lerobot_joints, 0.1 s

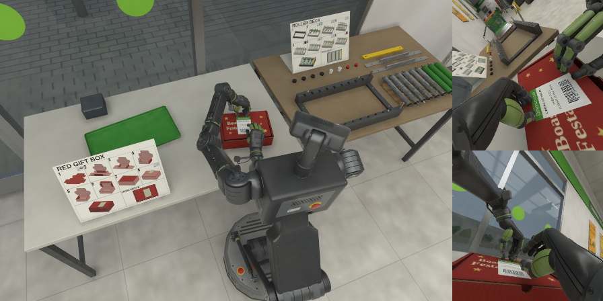R joints 17 2 -68 101 -82 -81 94, 457 37 126, 91 -1 -41, 38 -33 86, 16, tips 15 33 124, 21 63 125, 4 64 125, -13 64 122, -27 66 110. L joints 66 11 -46 55 79 -85 -59, 576 39 100, 0 0 -100, 0 100 0, 18, tips 15 -30 124, 21 -63 126, 4 -63 125, -12 -63 122, -28 -65 109. Torso joints 375. Base. Camera -412 398 1319, 53 -15 -83, -24 -97 2
{"right_j1.pos": 17.2, "right_j2.pos": 2.1, "right_j3.pos": -67.9, "right_j4.pos": 101.3, "right_j5.pos": -82.1, "right_j6.pos": -81.0, "right_j7.pos": 93.8, "right_grip.pos": 16, "right_thumb_x.pos": 15.3, "right_thumb_y.pos": 32.9, "right_thumb_z.pos": 123.9, "right_index_x.pos": 20.9, "right_index_y.pos": 63.2, "right_index_z.pos": 125.2, "right_middle_x.pos": 4.4, "right_middle_y.pos": 63.9, "right_middle_z.pos": 125.5, "right_ring_x.pos": -12.7, "right_ring_y.pos": 64.0, "right_ring_z.pos": 121.7, "right_little_x.pos": -27.3, "right_little_y.pos": 65.8, "right_little_z.pos": 109.5, "left_j1.pos": 65.9, "left_j2.pos": 11.4, "left_j3.pos": -45.9, "left_j4.pos": 55.0, "left_j5.pos": 79.4, "left_j6.pos": -85.1, "left_j7.pos": -58.6, "left_grip.pos": 19, "left_thumb_x.pos": 14.7, "left_thumb_y.pos": -30.3, "left_thumb_z.pos": 124.3, "left_index_x.pos": 20.5, "left_index_y.pos": -63.5, "left_index_z.pos": 125.5, "left_middle_x.pos": 3.9, "left_middle_y.pos": -63.2, "left_middle_z.pos": 125.5, "left_ring_x.pos": -12.2, "left_ring_y.pos": -63.3, "left_ring_z.pos": 121.8, "left_little_x.pos": -27.8, "left_little_y.pos": -65.3, "left_little_z.pos": 109.5, "t1.pos": 374.9, "forward.pos": 0.0, "left.pos": 0.0, "turn_left.pos": 0.0}

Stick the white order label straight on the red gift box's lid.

{"right_j1.pos": 16.8, "right_j2.pos": 2.4, "right_j3.pos": -68.1, "right_j4.pos": 102.5, "right_j5.pos": -81.5, "right_j6.pos": -80.8, "right_j7.pos": 92.1, "right_grip.pos": 18, "right_thumb_x.pos": 15.3, "right_thumb_y.pos": 31.9, "right_thumb_z.pos": 123.9, "right_index_x.pos": 20.9, "right_index_y.pos": 63.3, "right_index_z.pos": 125.2, "right_middle_x.pos": 4.4, "right_middle_y.pos": 64.8, "right_middle_z.pos": 124.8, "right_ring_x.pos": -12.7, "right_ring_y.pos": 61.0, "right_ring_z.pos": 121.7, "right_little_x.pos": -27.3, "right_little_y.pos": 63.8, "right_little_z.pos": 109.5, "left_j1.pos": 65.6, "left_j2.pos": 11.4, "left_j3.pos": -46.0, "left_j4.pos": 54.5, "left_j5.pos": 79.3, "left_j6.pos": -84.8, "left_j7.pos": -59.2, "left_grip.pos": 19, "left_thumb_x.pos": 12.1, "left_thumb_y.pos": -29.1, "left_thumb_z.pos": 124.5, "left_index_x.pos": 20.6, "left_index_y.pos": -62.6, "left_index_z.pos": 125.5, "left_middle_x.pos": 4.4, "left_middle_y.pos": -63.9, "left_middle_z.pos": 125.0, "left_ring_x.pos": -12.2, "left_ring_y.pos": -63.0, "left_ring_z.pos": 121.8, "left_little_x.pos": -27.7, "left_little_y.pos": -65.2, "left_little_z.pos": 109.5, "t1.pos": 374.7, "forward.pos": 0.0, "left.pos": 0.0, "turn_left.pos": 0.0}
